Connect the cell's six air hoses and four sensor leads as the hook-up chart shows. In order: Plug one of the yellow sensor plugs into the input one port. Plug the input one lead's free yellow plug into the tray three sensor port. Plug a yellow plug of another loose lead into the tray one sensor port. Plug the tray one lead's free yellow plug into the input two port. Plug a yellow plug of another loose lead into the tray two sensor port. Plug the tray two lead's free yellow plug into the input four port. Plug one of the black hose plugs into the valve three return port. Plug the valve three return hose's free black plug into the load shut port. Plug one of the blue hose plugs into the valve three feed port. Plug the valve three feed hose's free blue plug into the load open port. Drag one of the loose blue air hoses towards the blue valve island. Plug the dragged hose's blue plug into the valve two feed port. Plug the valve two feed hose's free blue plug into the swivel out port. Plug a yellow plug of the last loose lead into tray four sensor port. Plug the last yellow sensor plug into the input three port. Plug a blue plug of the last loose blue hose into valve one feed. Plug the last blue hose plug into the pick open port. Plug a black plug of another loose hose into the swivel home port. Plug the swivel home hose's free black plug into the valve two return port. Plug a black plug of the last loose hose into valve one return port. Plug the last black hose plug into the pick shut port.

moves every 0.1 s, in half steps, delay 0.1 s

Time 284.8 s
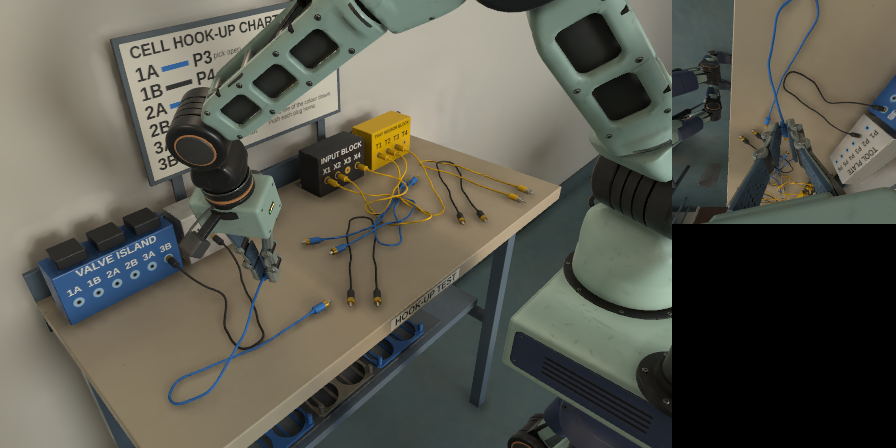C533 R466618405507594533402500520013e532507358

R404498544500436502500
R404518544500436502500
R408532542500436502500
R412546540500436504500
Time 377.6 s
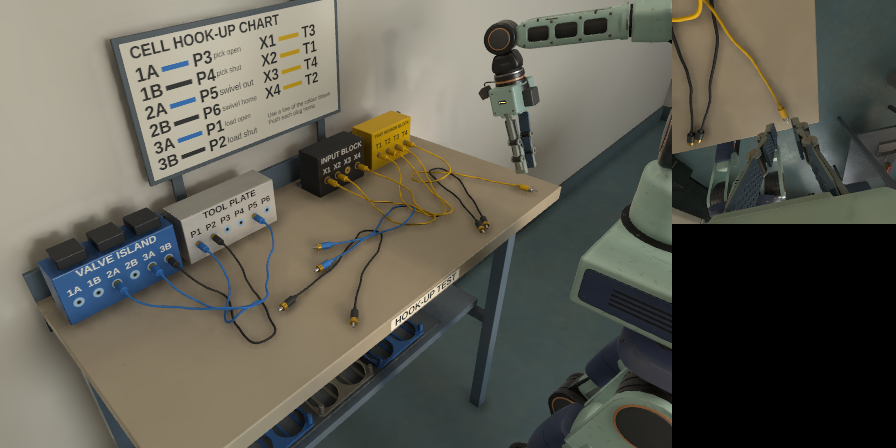C533 R604637518525594476569499572028e659555488

hold
R500514500500494500497
R500532502500488500500
R500544502500484500500
R500546500500484500500e498528506
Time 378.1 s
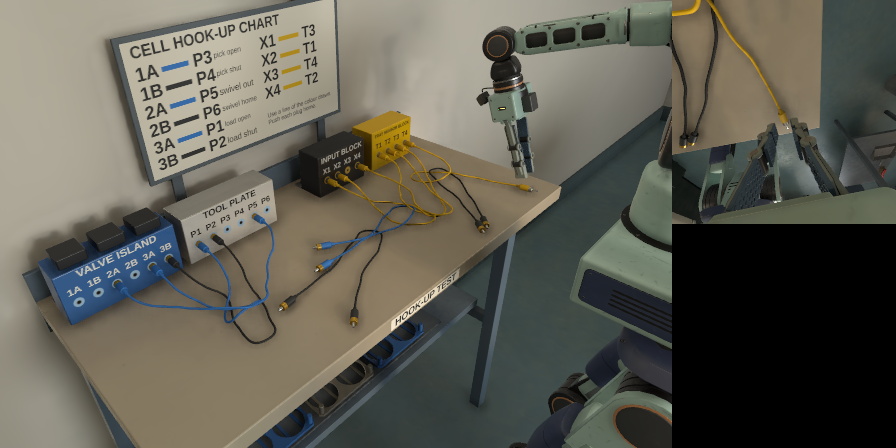C533 R604641518527594478565500576025e659557489

R498540500502490502500
R498530500
R500514500
R500504502500500500500
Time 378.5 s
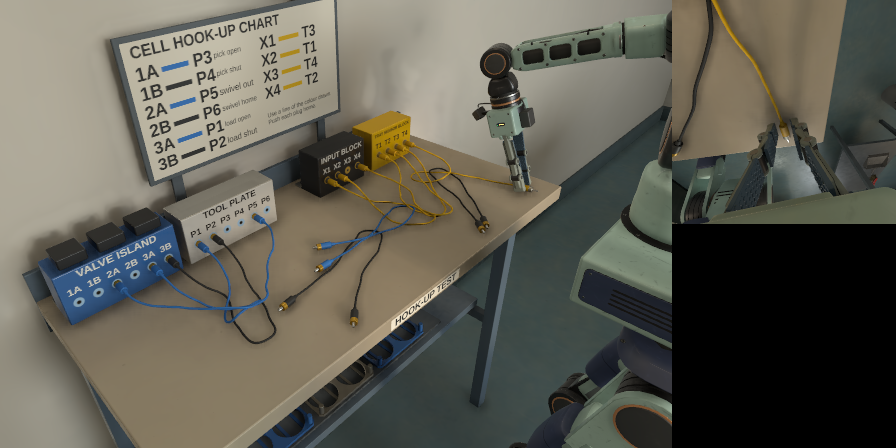C533 R604649518528594480560500580025e658561490

R500504502500500500475
hold
hold
hold
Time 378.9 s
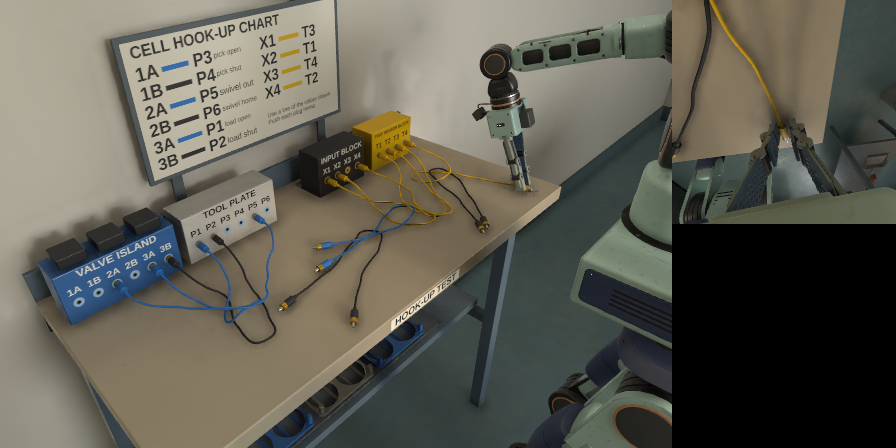C533 R604649518528594480560499580013e658561490

hold
hold
hold
hold
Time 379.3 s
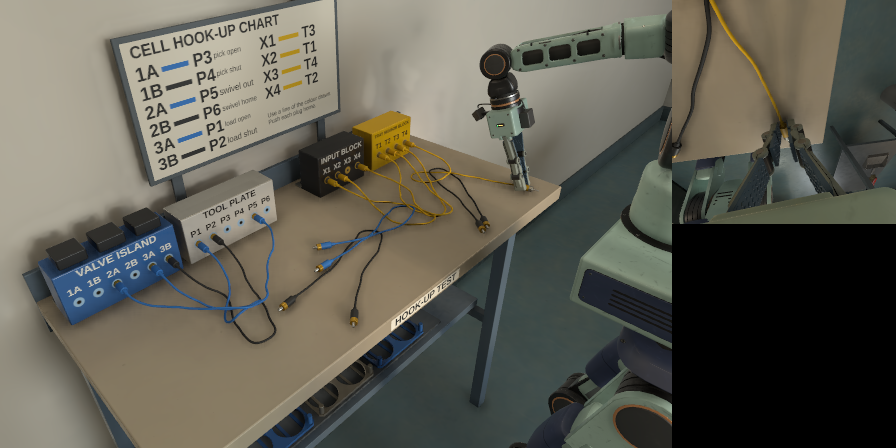C533 R604649518528594480560499580013e658562490

hold
hold
R500482498
R496460498500502500500
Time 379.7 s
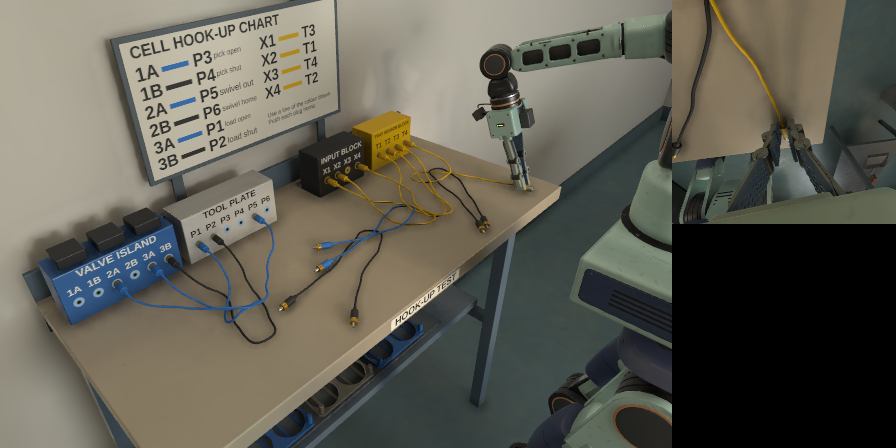C533 R604649518528594480560499580013e658562490

R486434498500514500500e494472498
R474422498498528500500e486470500
R462428498498544500500e482472502
R456442496500558500500e480478504
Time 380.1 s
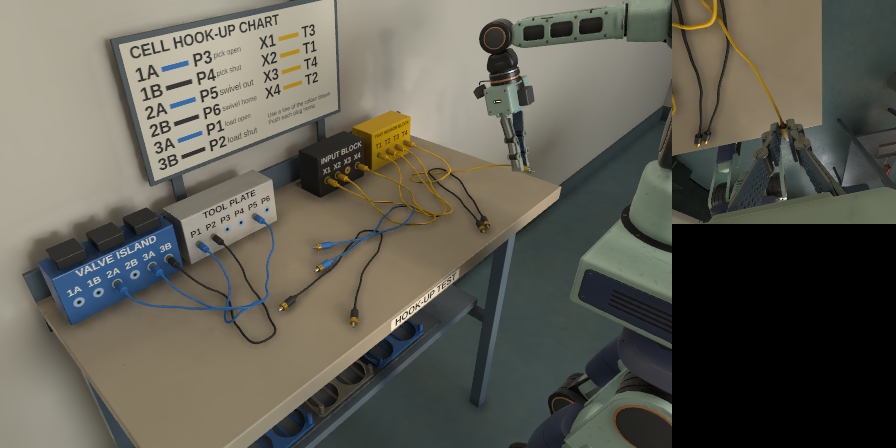C533 R600634518524594476571500570013e657555489

R452452496500566498500e484482502
R450456496498568500500
R448460496498566500500
R448462496500566500500
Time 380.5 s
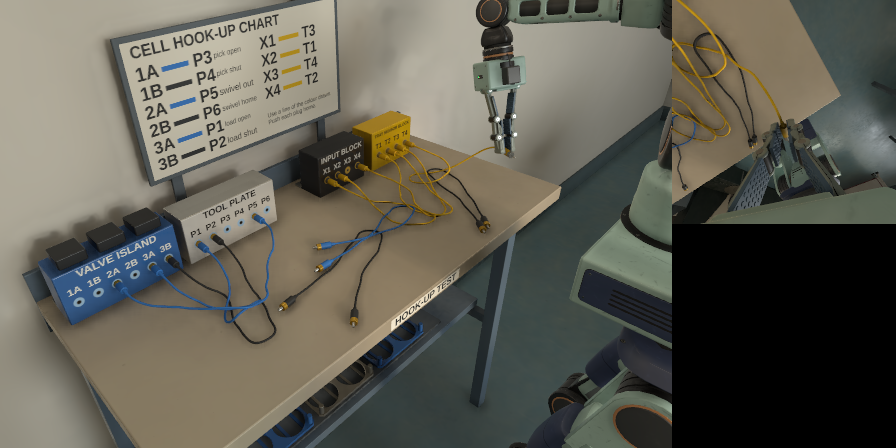C533 R589624517510594467596499527013e654551489

R446464496500566502500e502482494
R446466496500566502500e506484492
R446468498500566500500e506480490
R444470496500566500500
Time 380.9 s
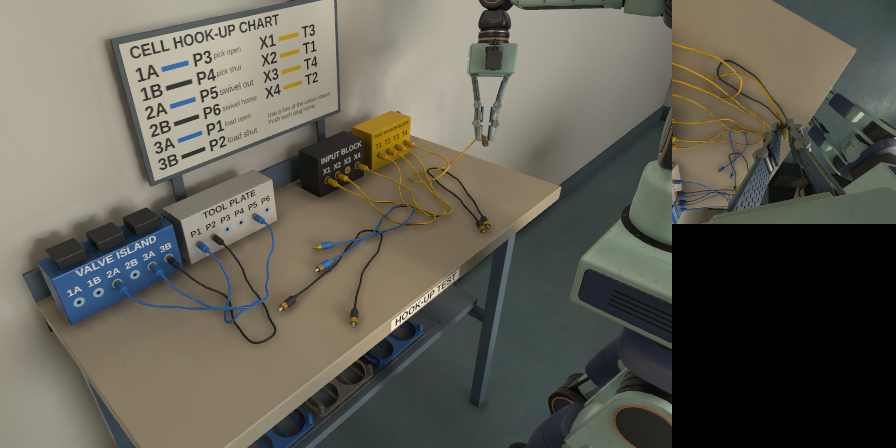C533 R577616516493594467597499477013e653546488

R440476496500566502500
R438482498500566502500
R438488498500566502500
R436494496500566500500e494468488
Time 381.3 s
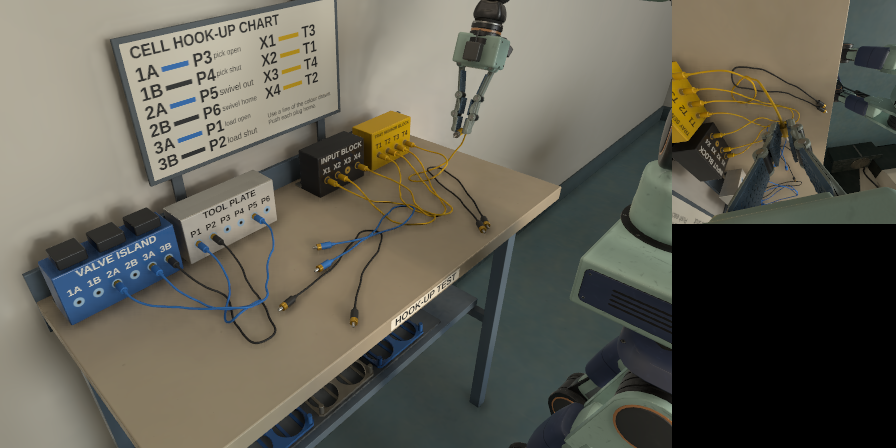C533 R564611516478594475575500433013e653539486

R436500496500566500500e488470490
R436508498500566502500
R438516498500568502500
R440520498500566500500
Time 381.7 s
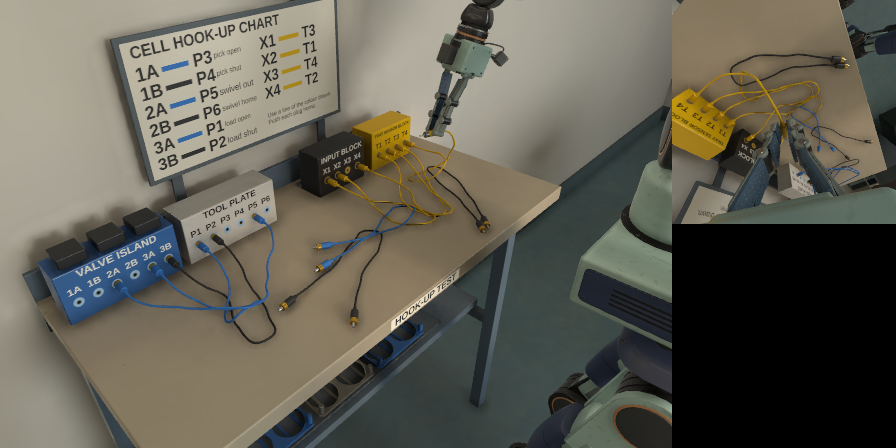C533 R549612515468594489533500406013e649531483

R442526498500568500500
R446530498502566500500e438448480
R448532498502566500500
R446532500500566500500
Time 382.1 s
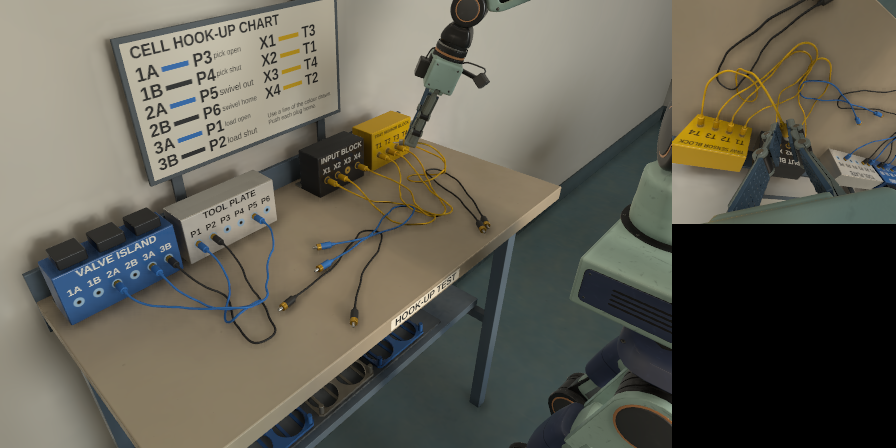C533 R537618514467594506483500401013e637520479

R444536500500566500500
R442540502502564500500e386474476
R436546506502554500500
R432554510502540500500
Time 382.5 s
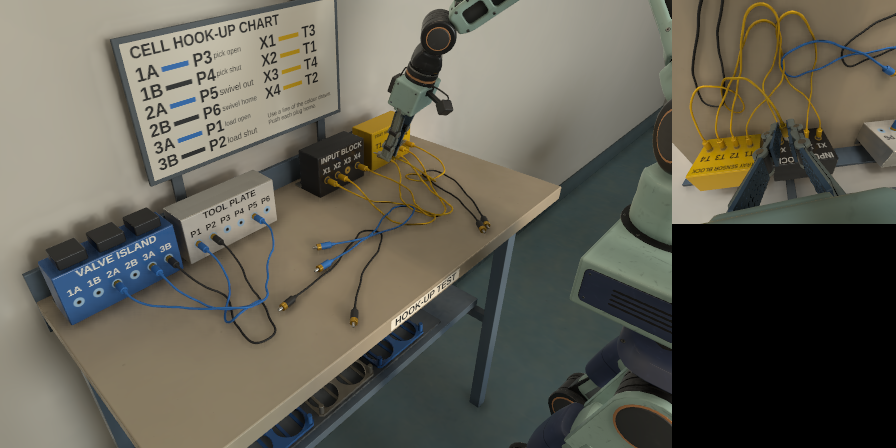C533 R524626515473594521439500421013e615512475

R444556514502522498500
R458550516
R474540518
R486528514
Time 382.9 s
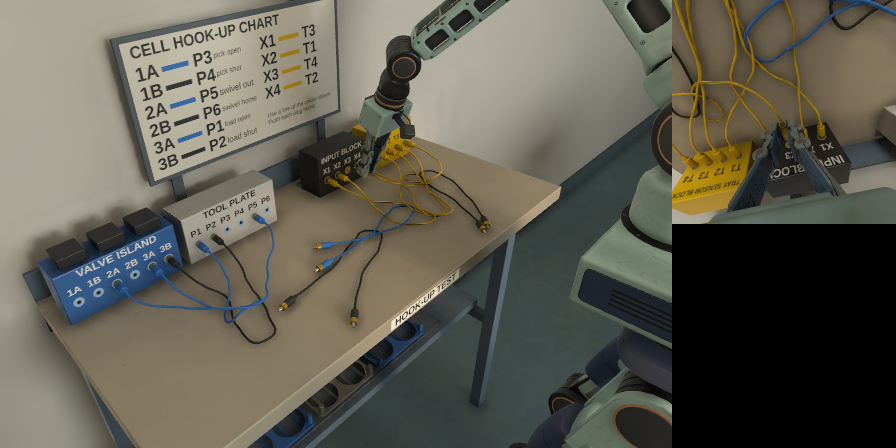C533 R513638518477594525428501430013e597519476

R494514508
hold
R500500500
hold
hold
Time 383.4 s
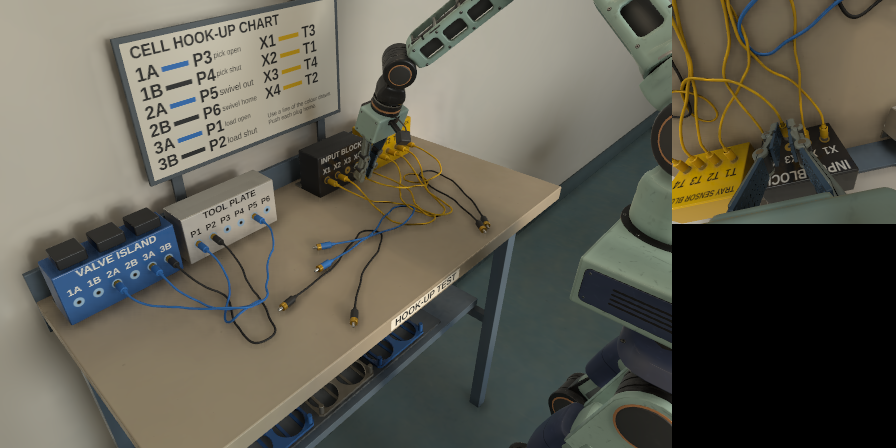C533 R511640519476594525428501430013e594523478

hold
R498500502
R496500506
R496502510
R496502510
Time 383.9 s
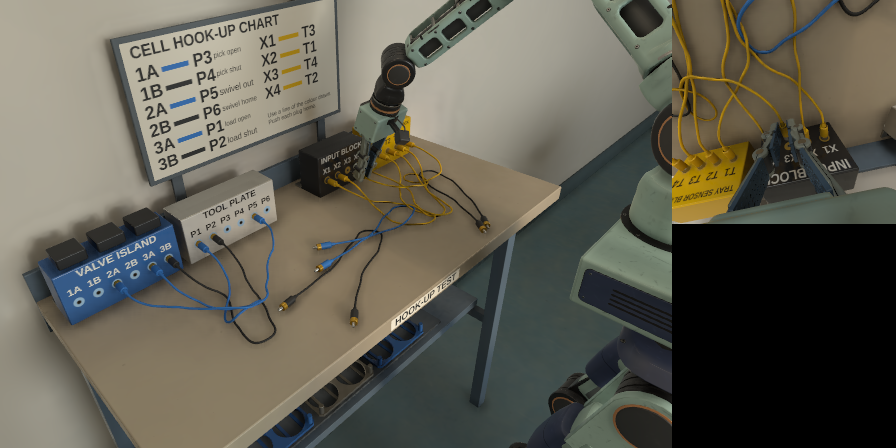C533 R511640520477594525429501430013e594523478

R494502510
R492500508
R492500508
R492500508
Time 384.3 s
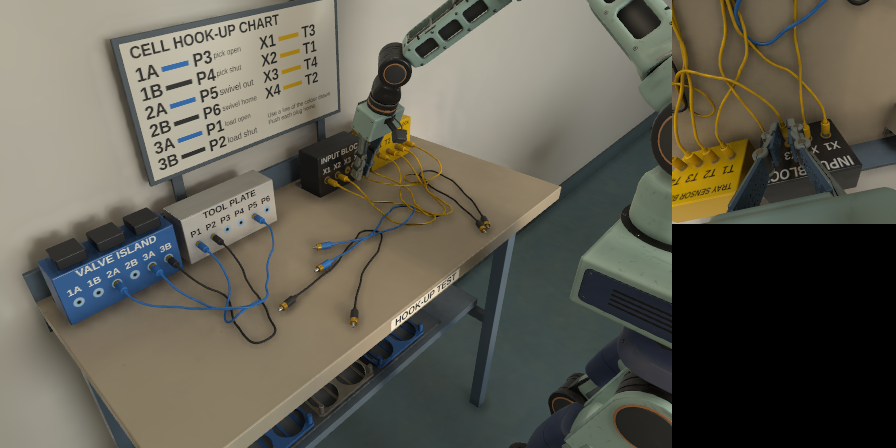C533 R509641522477594525428501430013e594525479

R492500508
R490498508500500502500e502512508
R488500510
R486500512
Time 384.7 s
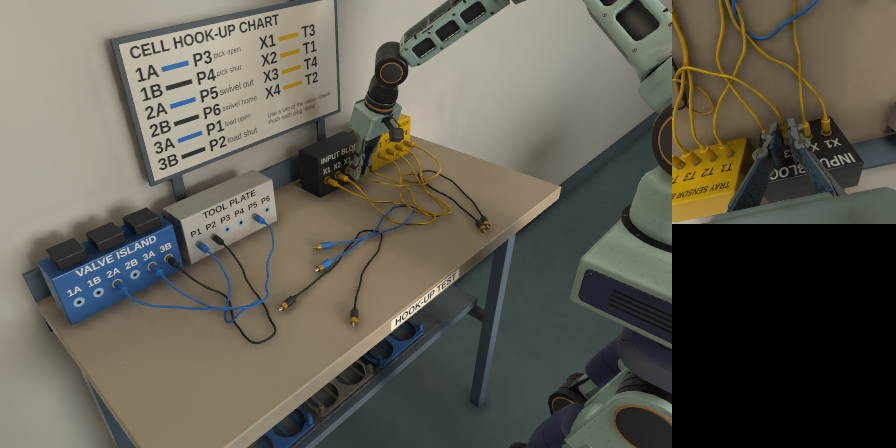C533 R508641524477594525428501430013e593527480

R486498512
R484498514
R482500516
R482500516
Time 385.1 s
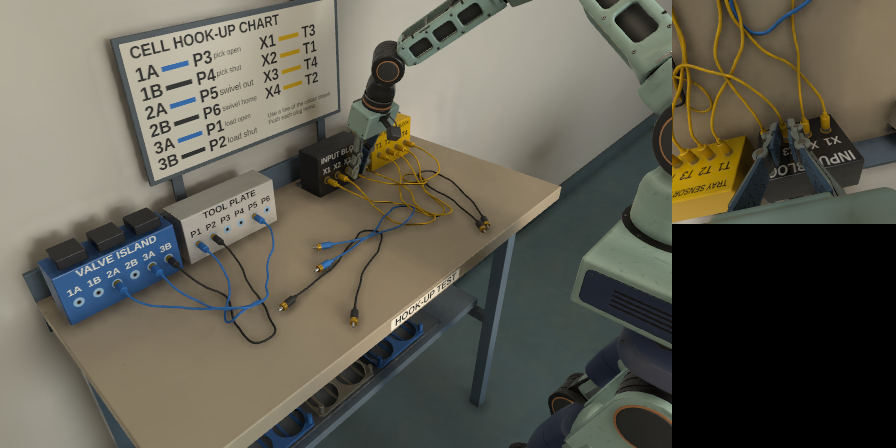C533 R507641525477594524428501430013e593529481

R486498514
R484498516
R482498518
R480498520
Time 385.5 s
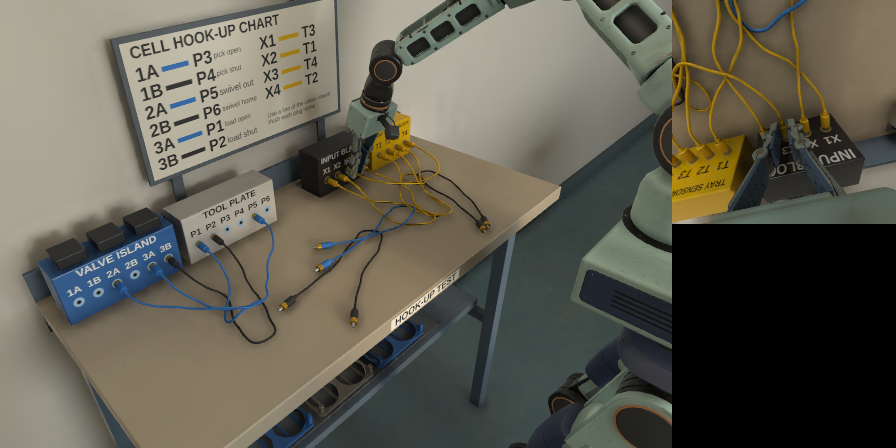C533 R507641525478595523428501430013e592530482

R478498522
R498504502500500500500
hold
hold
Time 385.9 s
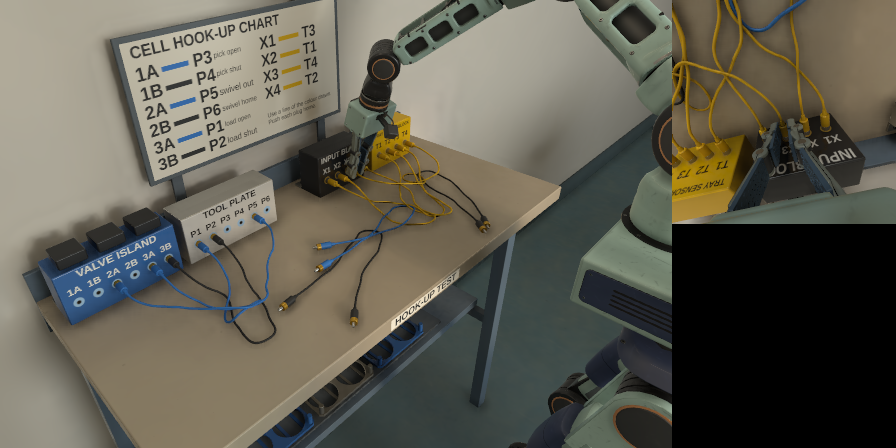C533 R507641525479595523428501430013e592530482

R498504502
hold
hold
R500504500
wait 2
R502504500498500500512
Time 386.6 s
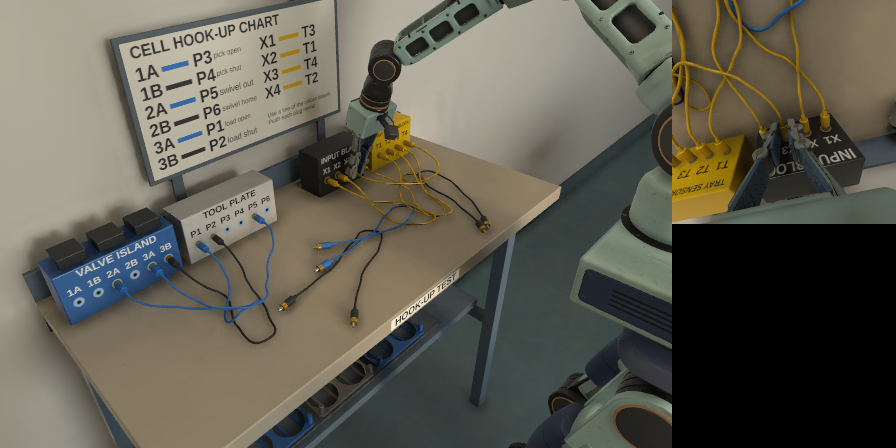C533 R507641525478595523428501430013e592529481

hold
R500502500
hold
R502488496
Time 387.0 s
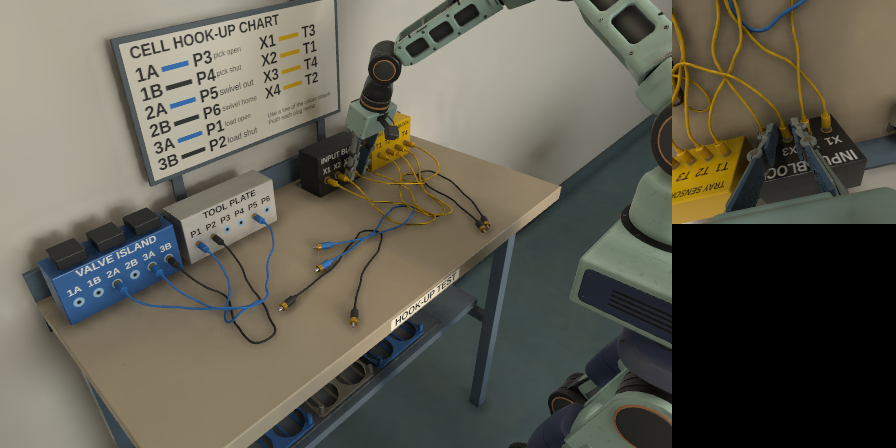C533 R507641525478595522428500430025e592530482

R508470492
R520454484502492500500
R534448474502480500500
R544450470500462500503
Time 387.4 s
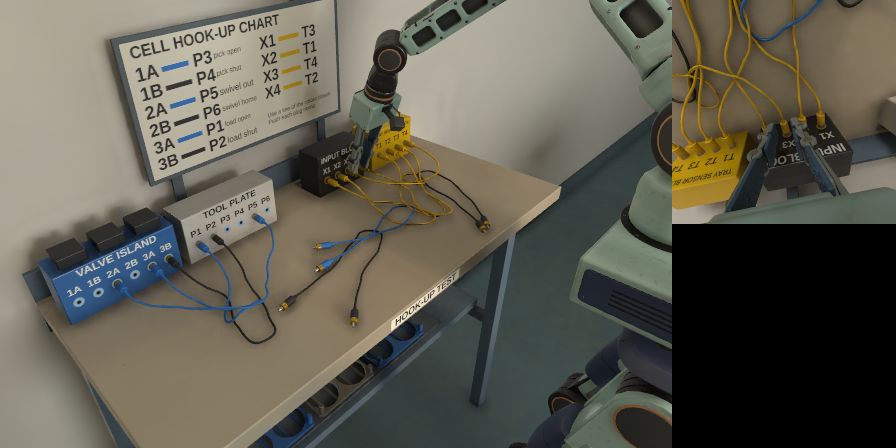C533 R510634522477595523431501427025e595525480

R548462468498444500500e592490514
R550476468498434502500e600512526
R550482468498432502500e598522526
R548486468498434502500
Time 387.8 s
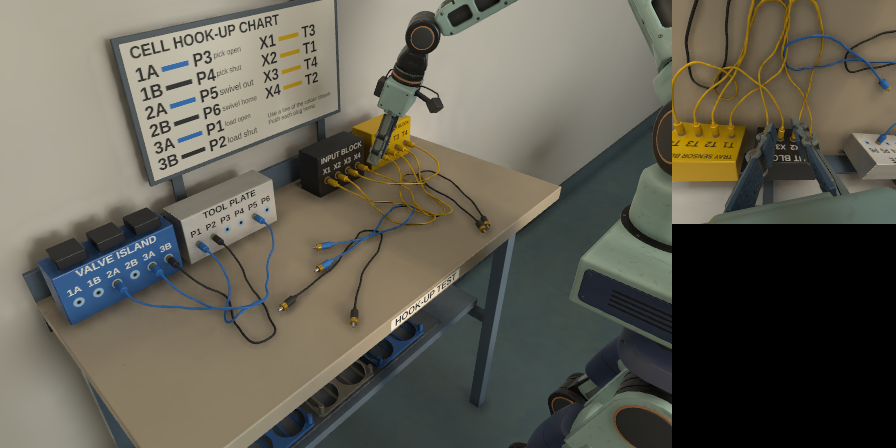C533 R520626515469595511468501405028e614521481

R546490470498438502500
R542494474498444502500
R536496478498454502500
R530496480498466500500
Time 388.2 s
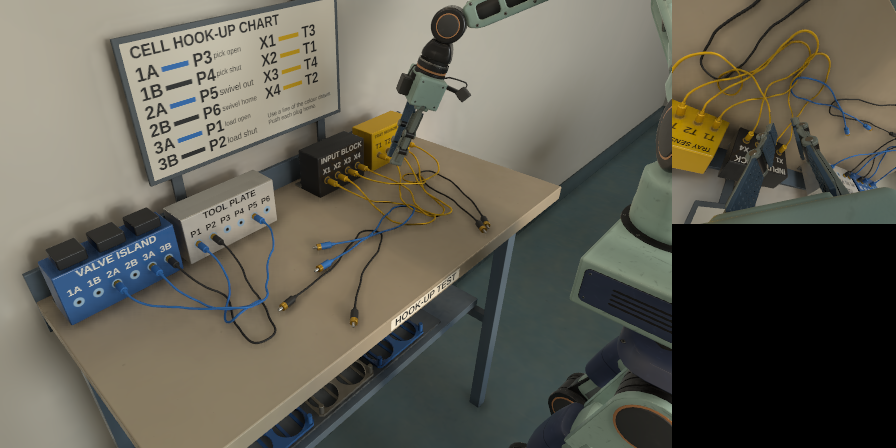C533 R530624509466594496511500401028e630527485

R526496482498480500500
R520498486498490500500
hold
hold
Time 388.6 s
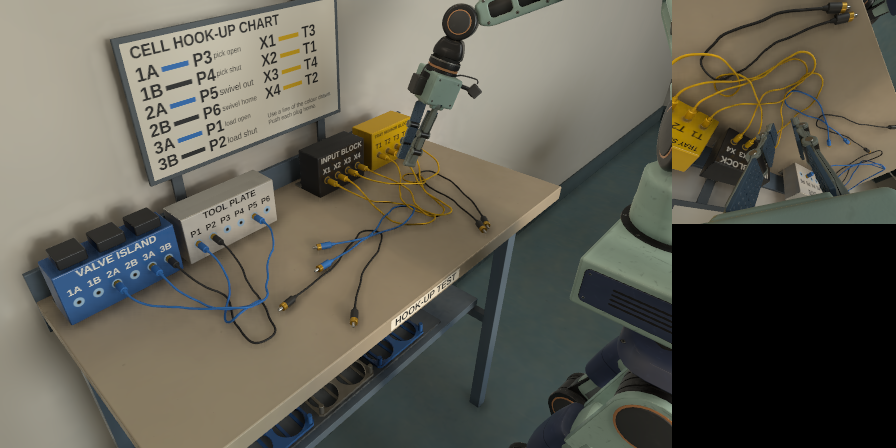C533 R535623506467594491525500403028e637529485

hold
hold
hold
B500502500
B500505500
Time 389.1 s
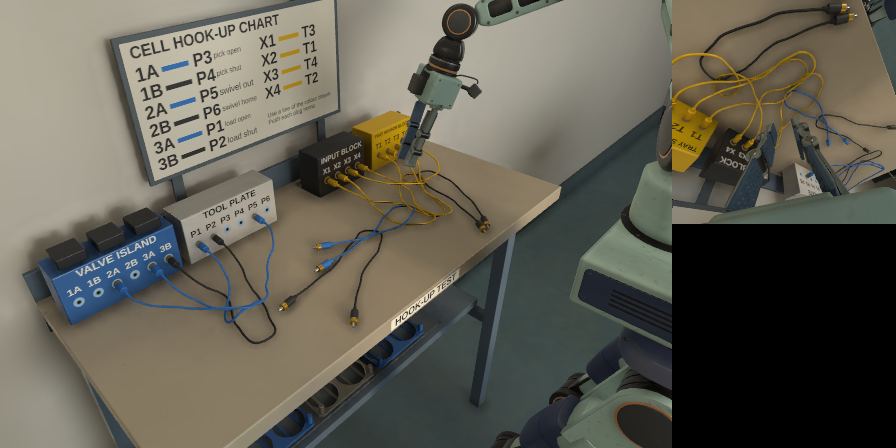C533 R535623506467594491525499403028e637529485

R500500500 B500509500
B500513500
B500517500
B500520500
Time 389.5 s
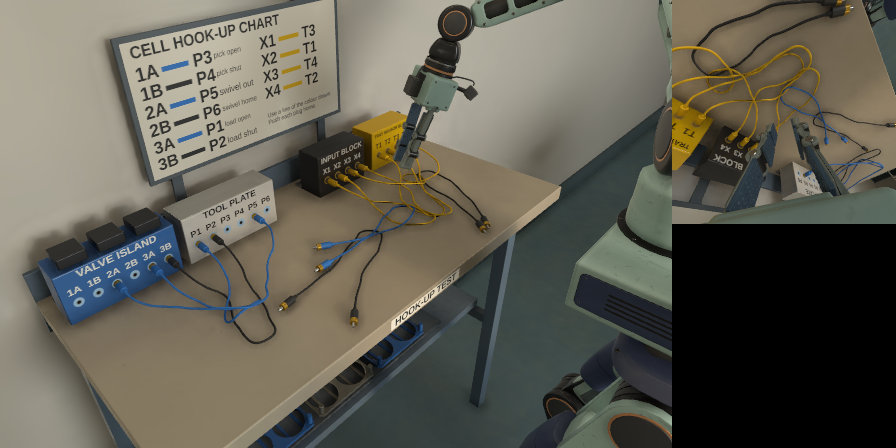C533 R532623503467594491525499403028e634529483

B500523500
B500526500
B500529500
B500531500
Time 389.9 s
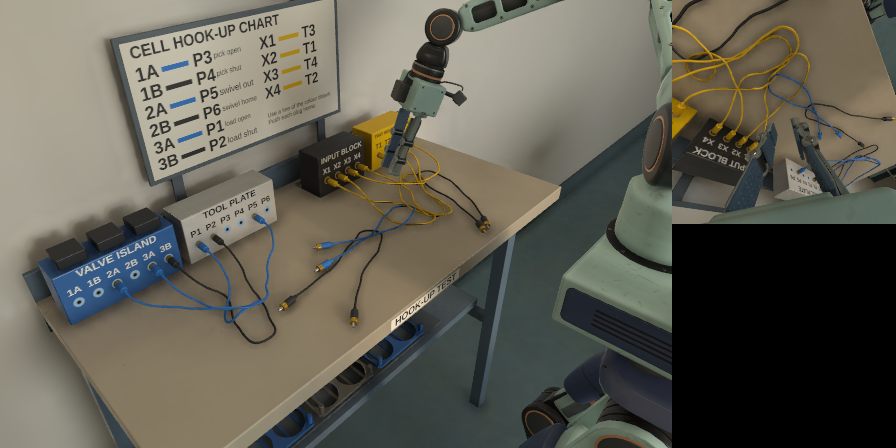C533 R524623495467594491525499403028e627529476

B500533500
B501535500
B501536500
B500537500
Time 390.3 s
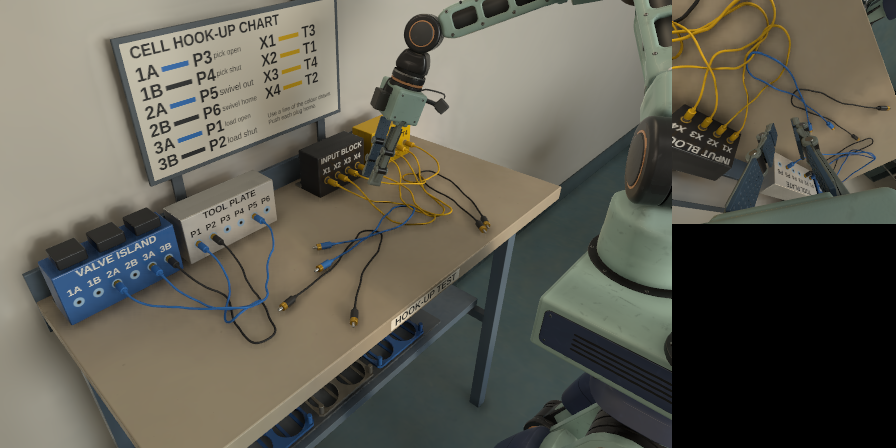C533 R513623485467594491525499403028e617529466

B500538500
B500538500
B500537500
B500537500
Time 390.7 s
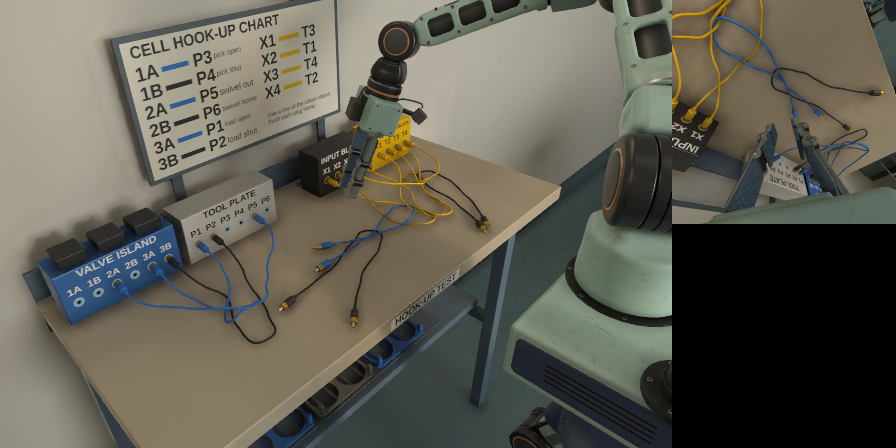C533 R501623473467594491525499403028e605529454

B501536500
B501535500
B500534500
B500533499
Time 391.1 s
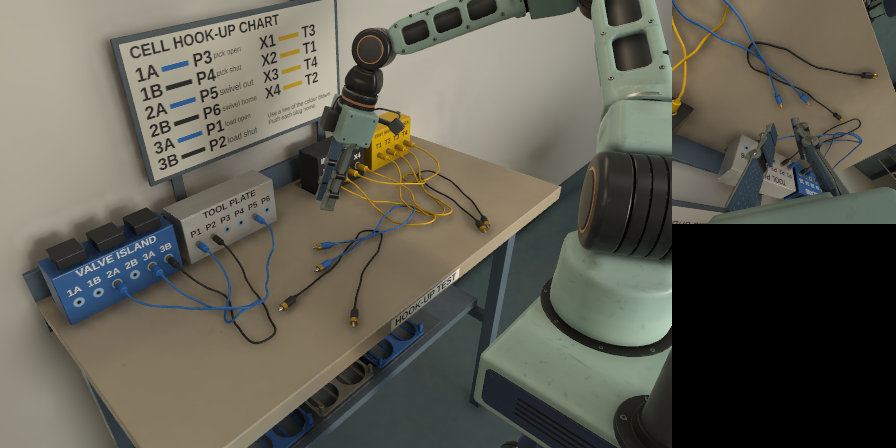C533 R490623462467594491525499403028e593529443

B500530499
B500527500
B500523500
B500521500
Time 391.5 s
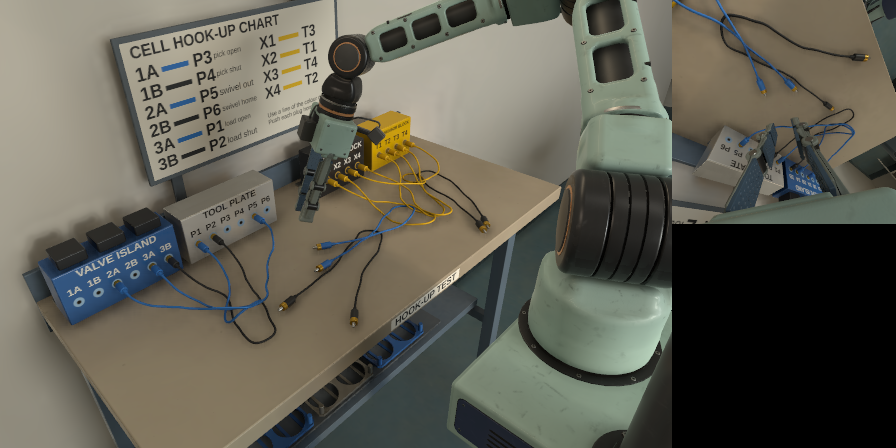C533 R481623453467594491525499403028e584529434

B500518500
B500514500
B500511500
B500507500
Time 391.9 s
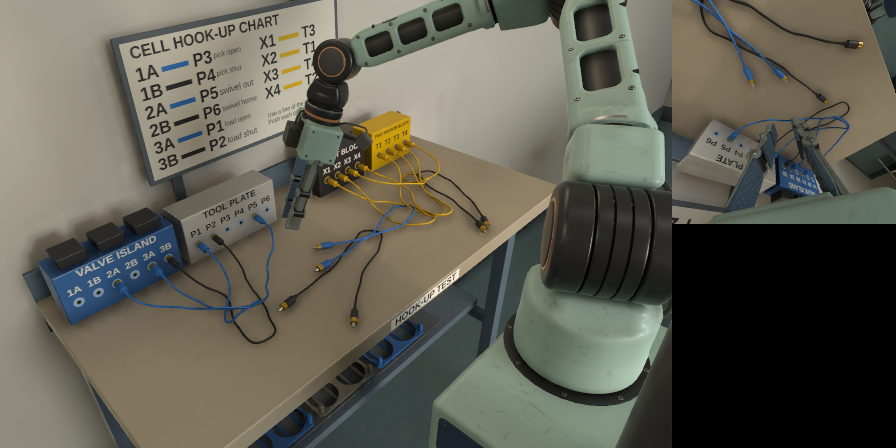C533 R476623448467594491525499403028e578529428

hold
hold
hold
hold
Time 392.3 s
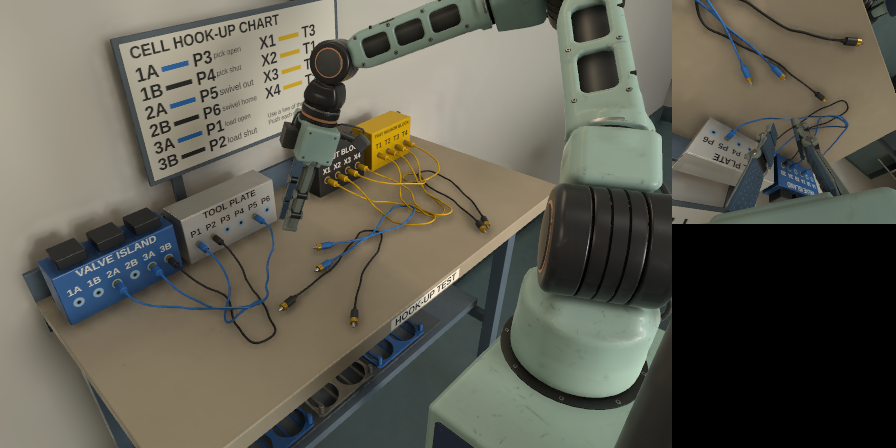C533 R475623448467594491525499403028e577529427

hold
R514506514
R532512532
R550520550
R558528560502500500500
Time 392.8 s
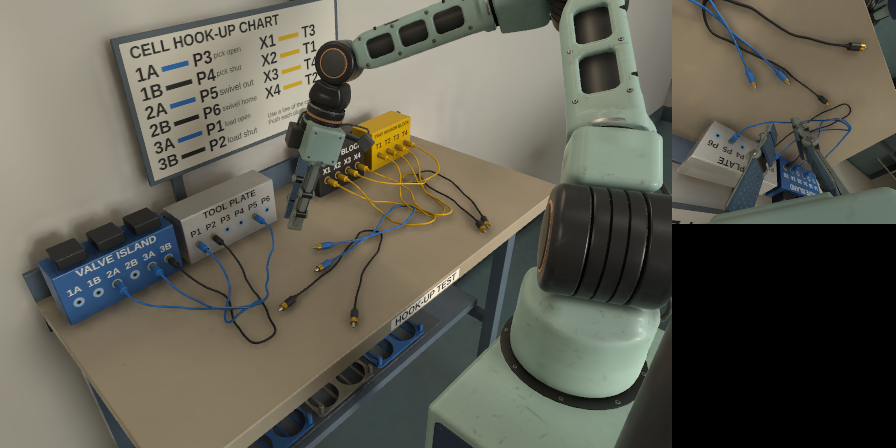C533 R478625451467594491525499403028e579531427

R552536554e532534508
R540542542
R524540526
R510534510
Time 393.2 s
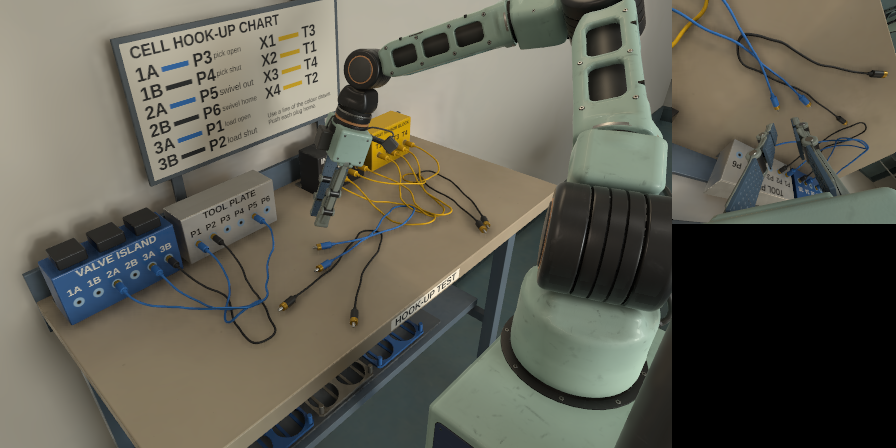C533 R489632462467594491525500403028e586538429

R502518502
hold
hold
hold
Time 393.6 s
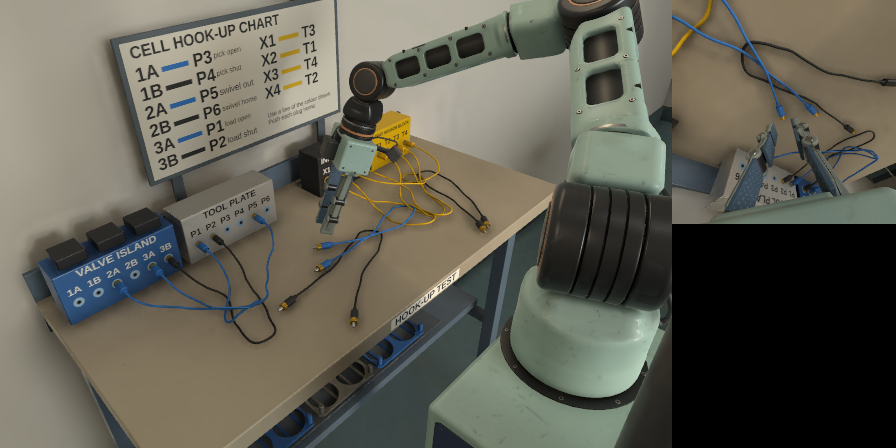C533 R491637464467594492525500403028e586540430

R500516500500498500497
R502532504500498500497
R504542506500498500500
R504546504500496500500
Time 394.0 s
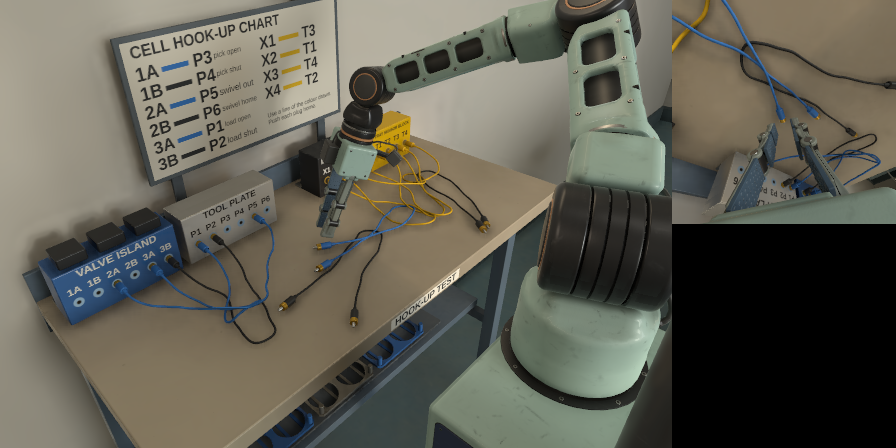C533 R491640464467594491526500403025e585542431

R502540502
R502532500
R500516500e502510502
Re502508502
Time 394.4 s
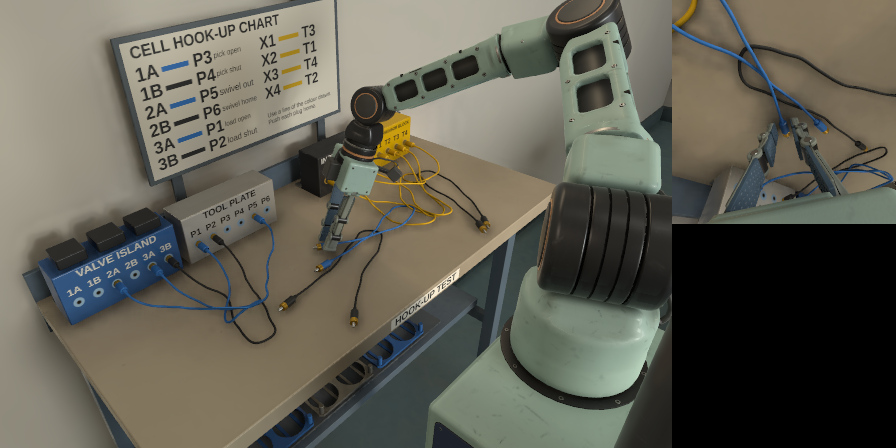C533 R492649464468594490528500404025e584547433

hold
hold
R500502500500500500490
R500502500500500500490
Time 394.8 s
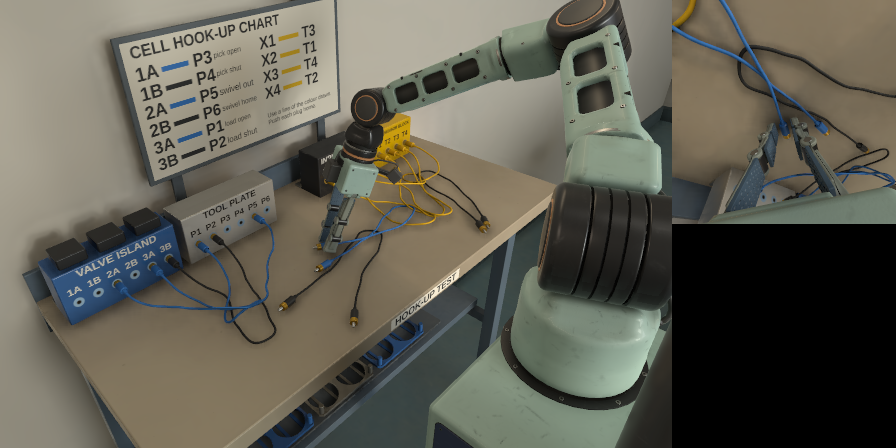C533 R492649464468594491528500404025e585547433

R500502500500500500490
R500502498500500500483
hold
hold
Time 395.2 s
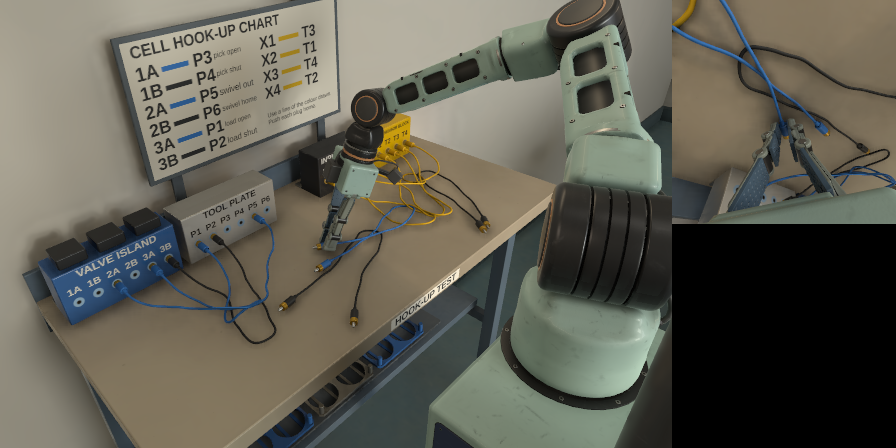C533 R492649465468594491528500404013e585547433

hold
hold
R500482500
R498460498
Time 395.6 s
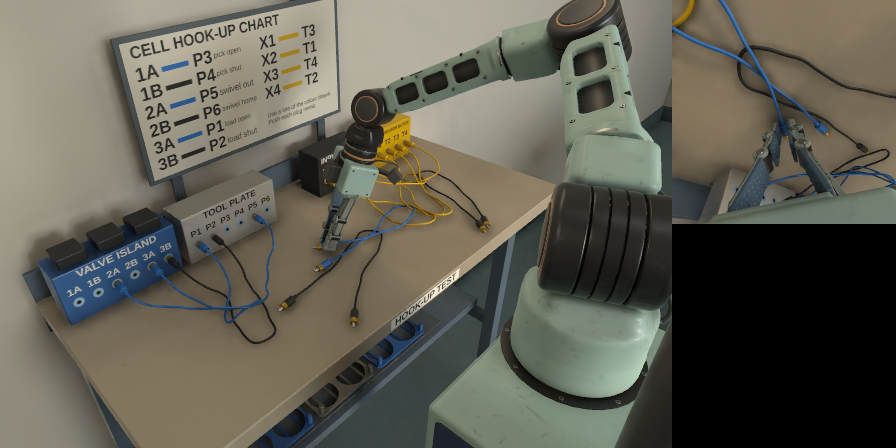C533 R492649464468594491528500404013e585547433

R488434490500502500500
R476418478500504500500
R456414458500508500500e482442480
R438418440500512500500e470442480
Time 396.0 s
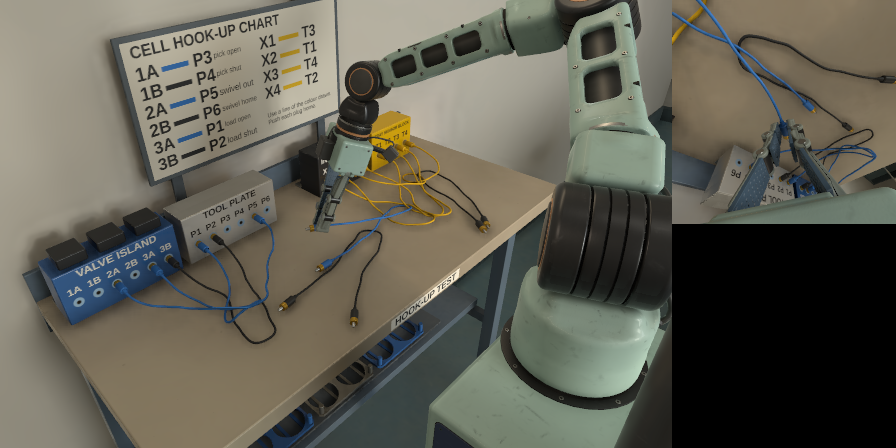C533 R488634461467594492525501403013e584538430

R426424430500516500500e454434476
R420434426498518500500e444432472
R420440424498520500500e440436468
R420440424498522500500e438440464
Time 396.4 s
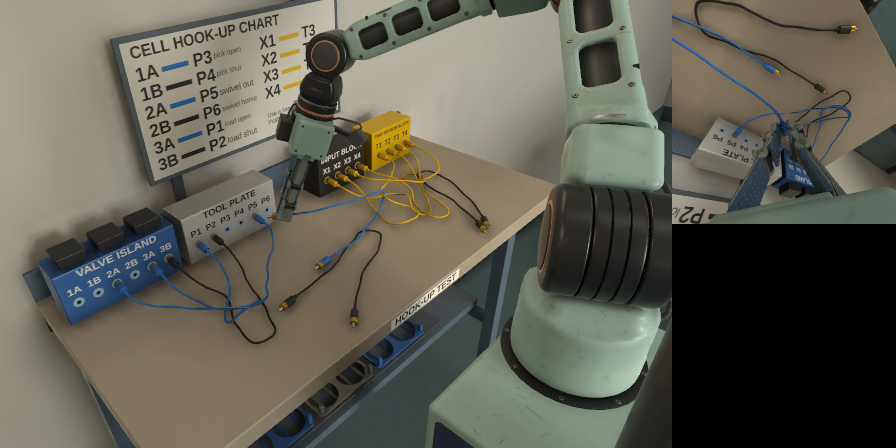C533 R471618446467594497512501401013e575524424

R420438422498522502500e436442460
R420440424500522502500e436446456
R420440424500522500500e432452452
R420438424498522500500e432458450
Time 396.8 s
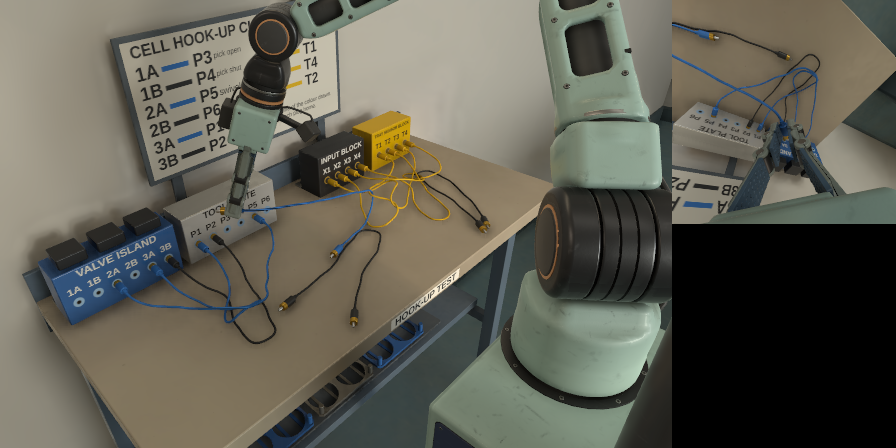C533 R453604429466594502495501400013e561510415

R420438424498522502500e434466450
R420440424500522502500e432472450
R420440424500522500500e430480452
R420440426500522500500e428486454
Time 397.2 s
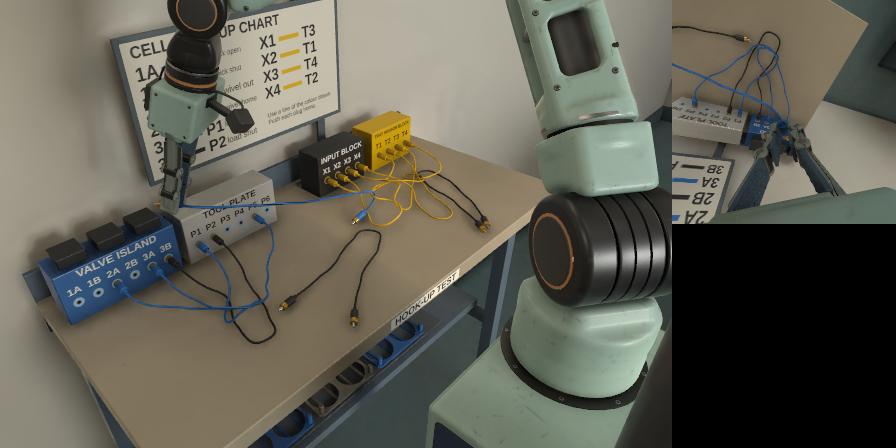C533 R436591412467594508478500402013e545502404

R420438424500522502500e426492454
R420440424500522502500e426500454
R418442422500522502500e418510454
R414456424500522502500e412522456
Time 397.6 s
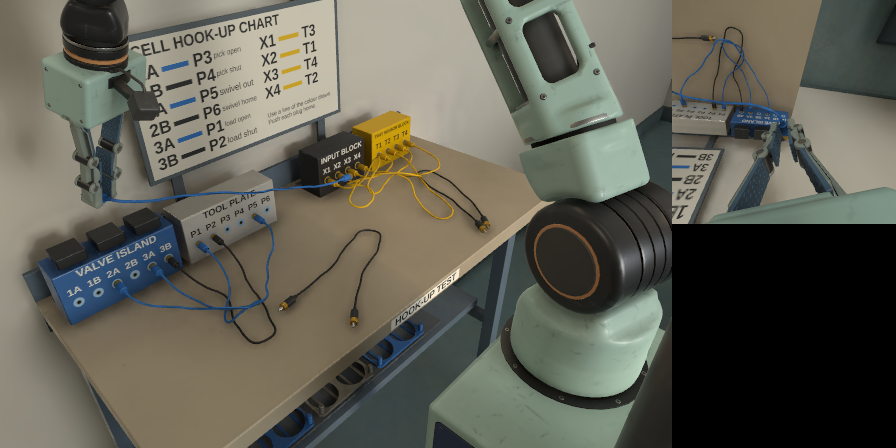C533 R416576393469594513460500409013e524502391

R418504446502522502500e408536466
R432560474502522502500e420544480
R456598506500522502500e444540496
R482616530500522502500e466534512
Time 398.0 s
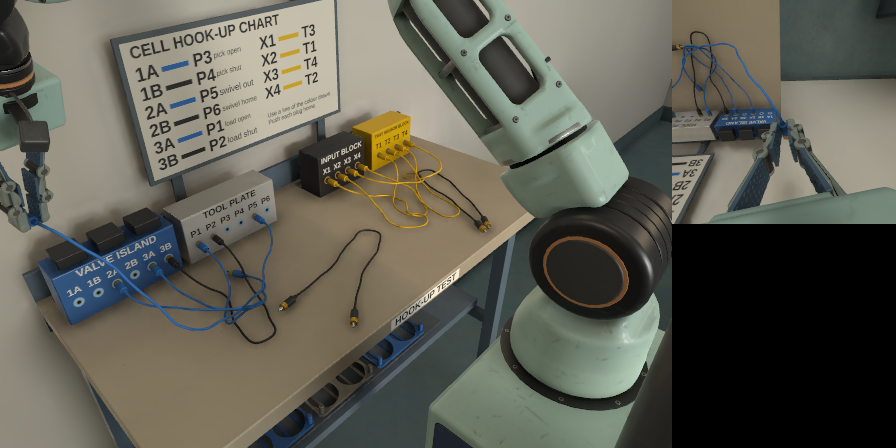C533 R401582385472594519446501416013e509509386

R496624542500522502500e474536518
R498624544500520502500e472540518
R498624542500518502500e468544518
R494620542500514502500e468550520
